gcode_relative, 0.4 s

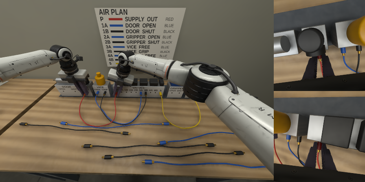R 582 130 57, 11 34 -93, -2 -94 -34, 14. L 589 333 60, 10 2 -99, -4 -100 -3, 14. Base. Head 0 41. Camera 153 0 454, 76 0 -66, 0 -100 0

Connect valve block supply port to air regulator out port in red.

T1 G91 G1 X13.5 Y0.3 Z0.6 A-0.1 B0.2 C0.1 S0.0
T2 G91 G1 X12.9 Y0.2 Z0.0 A0.0 B0.0 C0.0 S0.0
M100 (base) -0.4 0.0 0.0
